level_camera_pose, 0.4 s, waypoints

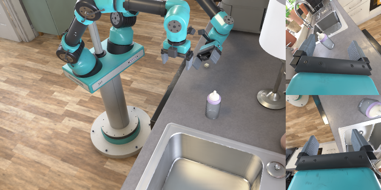R 71 687 865, 0 100 0, 86 0 -50, 94. L 200 766 948, -47 16 -87, -63 63 46, 94. Camera 939, -7 70 71, 99 10 0
R518672466500600500586500450094 L550692487453516413437563546094

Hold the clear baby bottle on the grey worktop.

R530680460500600500563500422094 L550706472482506402407532519094
